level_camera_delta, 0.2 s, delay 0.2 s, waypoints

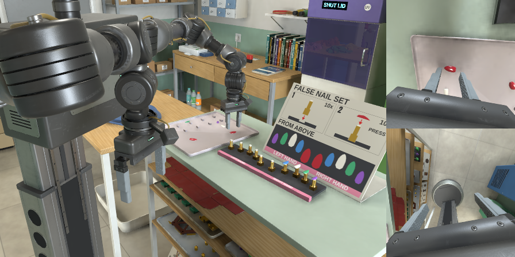R -106 392 612, 0 100 0, -49 0 -87, 110. L 175 599 1395, 0 100 0, -91 0 -42, 42. Base. Camera 1489, 0 40 92, 100 1 0

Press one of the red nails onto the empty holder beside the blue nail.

R500500499 L502523500500500500500 B500500501
